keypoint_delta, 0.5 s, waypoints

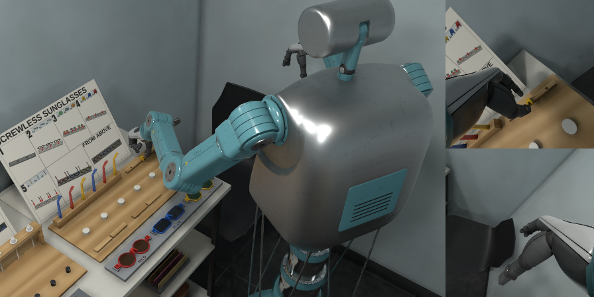R 313 955 1547, 0 100 0, -45 0 89, 96, tips 15 -12 123, 21 106 124, 4 106 125. L -204 1208 1370, 4 100 3, 82 -2 -57, 14, tips 15 -26 125, 15 -67 126, 6 -43 74. Base. Camera 1264, 4 65 76, 100 -7 0

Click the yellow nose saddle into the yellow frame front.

R500500500 L501524503503500497495500500t500501500i500499500m500500500 B500500500
